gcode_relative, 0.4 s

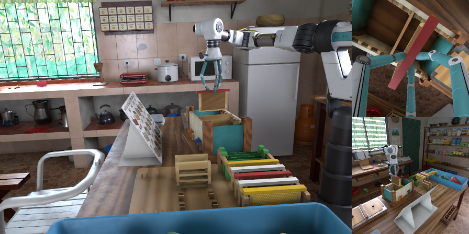R 373 -429 282, 0 -1 -100, -21 -98 1, 20, tips 0 -16 200, 13 10 200, -13 10 200. Base. Camera 1018 672 496, -36 -90 -26, -92 38 -4

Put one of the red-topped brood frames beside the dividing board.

G91 G1 X0.2 Y-0.3 Z-50.0 A1.2 B-0.3 C0.0 S4.9
